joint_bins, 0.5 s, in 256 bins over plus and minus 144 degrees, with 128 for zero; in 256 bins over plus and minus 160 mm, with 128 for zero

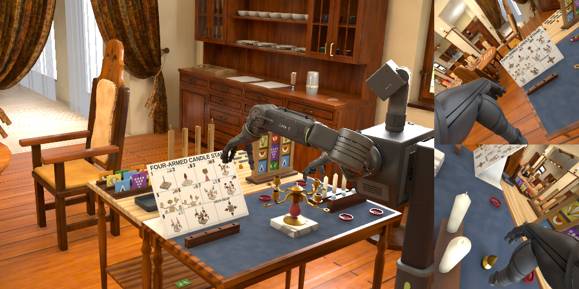R joints 80 59 -108 69 126 -33 -49, 583 -369 76, 0 1 -100, 79 61 1, 66, tips 13 0 104, 20 78 105, 6 78 106, -8 34 56, -18 33 50. L joints 52 126 -38 120 115 -58 6, 342 454 404, 0 0 -100, -100 0 0, 81, tips 13 10 103, 18 -89 104, 3 -90 105, -11 -90 102, -24 -88 86. Torso joints 761. Base. Camera -666 1611 918, 67 -69 -28, -71 -70 3

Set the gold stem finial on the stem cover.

128 128 128 128 128 128 128 206 128 128 128 128 128 128 128 128 128 128 128 128 128 128 128 128 128 128 128 128 128 128 255 128 128 128 128 128 128 128 128 128 128 128 128 128 128 128 128 128 128 128
